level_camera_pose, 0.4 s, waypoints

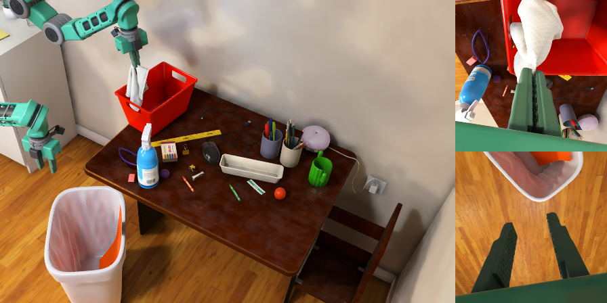R -522 1269 1142, 0 100 -1, 94 0 -34, 39. L -266 1121 1558, 12 99 -7, 76 -5 65, 2. Base. Camera 2184, 5 70 71, 100 -7 0
R369817536500600499594500466039 L433780640512599493576495565002 B500500500

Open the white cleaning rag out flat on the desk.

L433780640512599493576495565000
